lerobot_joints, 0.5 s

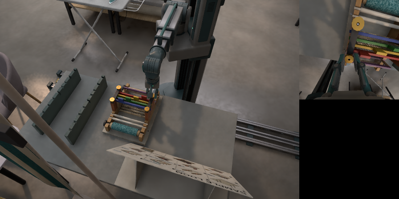R joints -61 97 57 57 0 -96 168, 326 500 182, 0 0 -100, 96 -29 0, 24. Torso joints 704. Base. Camera 490 1189 1109, -13 -58 -81, -97 22 -1
{"j1.pos": -61.2, "j2.pos": 96.6, "j3.pos": 57.2, "j4.pos": 57.2, "j5.pos": -0.1, "j6.pos": -96.4, "j7.pos": 168.0, "grip.pos": 25, "t1.pos": 704.2, "forward.pos": 0.0, "left.pos": 0.0, "turn_left.pos": 0.0}

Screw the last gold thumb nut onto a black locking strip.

{"j1.pos": -61.2, "j2.pos": 96.5, "j3.pos": 57.0, "j4.pos": 57.0, "j5.pos": -0.2, "j6.pos": -96.5, "j7.pos": 123.9, "grip.pos": 41, "t1.pos": 704.2, "forward.pos": -0.1, "left.pos": 0.1, "turn_left.pos": 0.0}
